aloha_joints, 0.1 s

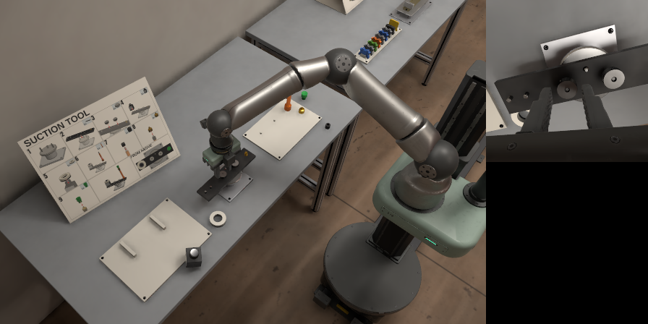R joints 88 60 62 80 -54 72 -103, 396 -496 102, 0 0 -100, -99 15 0, 34. Torso joints 493. Base. Camera 971 69 1249, -45 -38 -81, -66 75 1
[1.539, 1.052, 1.084, 1.394, -0.945, 1.255, -1.803, 0.31, 0.493, 0.000, 0.000, 0.000]

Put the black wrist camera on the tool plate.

[1.557, 1.085, 1.143, 1.390, -0.995, 1.300, -2.226, 0.31, 0.493, 0.000, 0.000, 0.000]
